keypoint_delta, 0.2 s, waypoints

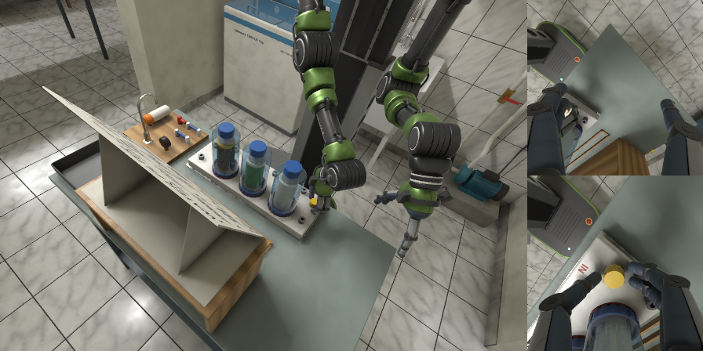R 252 691 490, 1 100 0, 18 -1 -98, 37, tips 0 -28 146, 12 26 147, -12 26 146. L 394 543 336, 0 100 0, 4 0 -100, 126, tips 0 75 145, 12 -73 147, -12 -73 147. Base. Camera 750, 9 76 65, 99 -12 0

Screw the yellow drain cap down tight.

R501499500474499491521500511t500500500i500500500m500500500 L500500500499500501499500501t500500500i500500500m500500500 B500500500
